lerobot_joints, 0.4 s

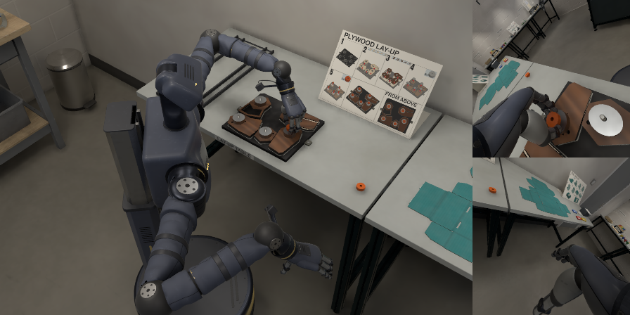R joints 83 107 -68 131 -94 67 -153, 381 -420 155, 0 0 -100, 100 0 0, 96, tips 15 -12 123, 21 106 124, 4 106 125, -13 107 122, -28 104 102. L joints 105 74 -109 114 113 -53 -39, 450 254 67, 1 1 -100, -34 94 1, 24, tips 16 -25 124, 24 -64 126, 5 -65 125, -10 -43 56, -22 -42 51. Torso joints 624. Base. Camera 182 -1124 1351, 3 69 -72, 100 -8 -4
{"right_j1.pos": 82.7, "right_j2.pos": 106.9, "right_j3.pos": -67.7, "right_j4.pos": 130.7, "right_j5.pos": -94.5, "right_j6.pos": 66.8, "right_j7.pos": -152.8, "right_grip.pos": 100, "right_thumb_x.pos": 14.9, "right_thumb_y.pos": -12.1, "right_thumb_z.pos": 123.1, "right_index_x.pos": 21.1, "right_index_y.pos": 105.7, "right_index_z.pos": 124.2, "right_middle_x.pos": 4.0, "right_middle_y.pos": 106.3, "right_middle_z.pos": 125.3, "right_ring_x.pos": -12.5, "right_ring_y.pos": 106.7, "right_ring_z.pos": 121.6, "right_little_x.pos": -28.2, "right_little_y.pos": 104.4, "right_little_z.pos": 102.2, "left_j1.pos": 104.8, "left_j2.pos": 74.1, "left_j3.pos": -109.4, "left_j4.pos": 114.5, "left_j5.pos": 113.2, "left_j6.pos": -52.7, "left_j7.pos": -38.9, "left_grip.pos": 25, "left_thumb_x.pos": 16.2, "left_thumb_y.pos": -25.4, "left_thumb_z.pos": 124.1, "left_index_x.pos": 24.3, "left_index_y.pos": -63.9, "left_index_z.pos": 126.2, "left_middle_x.pos": 5.2, "left_middle_y.pos": -64.9, "left_middle_z.pos": 125.0, "left_ring_x.pos": -10.1, "left_ring_y.pos": -43.3, "left_ring_z.pos": 55.8, "left_little_x.pos": -22.1, "left_little_y.pos": -42.3, "left_little_z.pos": 50.8, "t1.pos": 623.7, "forward.pos": 0.0, "left.pos": 0.0, "turn_left.pos": 0.0}

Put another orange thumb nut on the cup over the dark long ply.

{"right_j1.pos": 82.7, "right_j2.pos": 106.8, "right_j3.pos": -67.6, "right_j4.pos": 130.6, "right_j5.pos": -94.4, "right_j6.pos": 66.9, "right_j7.pos": -152.8, "right_grip.pos": 100, "right_thumb_x.pos": 14.9, "right_thumb_y.pos": -12.0, "right_thumb_z.pos": 123.1, "right_index_x.pos": 21.1, "right_index_y.pos": 105.6, "right_index_z.pos": 124.2, "right_middle_x.pos": 3.9, "right_middle_y.pos": 106.3, "right_middle_z.pos": 125.3, "right_ring_x.pos": -12.6, "right_ring_y.pos": 106.7, "right_ring_z.pos": 121.6, "right_little_x.pos": -28.2, "right_little_y.pos": 104.3, "right_little_z.pos": 102.2, "left_j1.pos": 96.4, "left_j2.pos": 60.6, "left_j3.pos": -100.8, "left_j4.pos": 96.5, "left_j5.pos": 129.6, "left_j6.pos": -80.9, "left_j7.pos": -87.6, "left_grip.pos": 10, "left_thumb_x.pos": 15.2, "left_thumb_y.pos": -42.4, "left_thumb_z.pos": 120.1, "left_index_x.pos": 22.3, "left_index_y.pos": -52.8, "left_index_z.pos": 123.0, "left_middle_x.pos": 6.0, "left_middle_y.pos": -58.2, "left_middle_z.pos": 122.0, "left_ring_x.pos": -10.2, "left_ring_y.pos": -43.5, "left_ring_z.pos": 55.6, "left_little_x.pos": -21.7, "left_little_y.pos": -42.3, "left_little_z.pos": 50.7, "t1.pos": 623.1, "forward.pos": 0.0, "left.pos": 0.0, "turn_left.pos": 0.0}
